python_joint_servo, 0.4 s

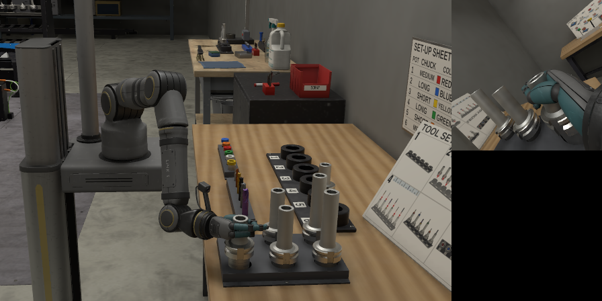R joints 59 65 -11 92 -23 -78 102, 390 -490 110, 100 -5 1, -5 -99 13, 0, tips 22 60 83, 19 61 105, 3 24 69. Torso joints 573. Base. Camera 211 -1543 616, 9 95 -30, 100 -9 2
arm.servo_j([1.028, 1.142, -0.197, 1.609, -0.401, -1.358, 1.788])
arm.gripper.move(0.000)
arm.move_thumb(0.022, 0.060, 0.083)
arm.move_index(0.019, 0.061, 0.105)
arm.move_middle(0.003, 0.024, 0.069)
torso.move(0.573)
base.move(0.000, 0.000, 0.000)

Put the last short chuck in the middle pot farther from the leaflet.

arm.servo_j([0.941, 0.850, -0.230, 1.884, -0.389, -1.327, 1.784])
arm.move_thumb(0.023, 0.073, 0.069)
arm.move_index(0.019, 0.052, 0.103)
arm.move_middle(0.002, 0.021, 0.063)
